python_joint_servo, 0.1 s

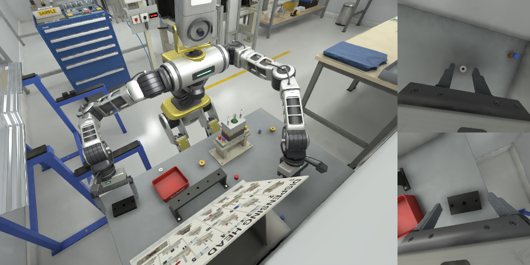R joints 127 124 -121 118 -110 76 8, 304 -526 48, 41 -8 -91, -18 -98 0, 108. L joints 92 3 -108 49 -88 68 48, 618 35 38, 26 0 -97, 0 -100 0, 42. Torso joints 338. Base. Camera 722 -428 714, -58 36 -73, 57 82 -5
right.servo_j([2.217, 2.165, -2.104, 2.054, -1.928, 1.320, 0.142])
right.gripper.move(0.108)
left.servo_j([1.602, 0.051, -1.881, 0.852, -1.537, 1.180, 0.832])
left.gripper.move(0.042)
torso.move(0.338)
base.move(0.000, 0.000, 0.000)

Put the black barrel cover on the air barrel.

right.servo_j([2.215, 2.166, -2.110, 2.052, -1.931, 1.314, 0.142])
left.servo_j([1.603, 0.052, -1.882, 0.856, -1.539, 1.177, 0.835])
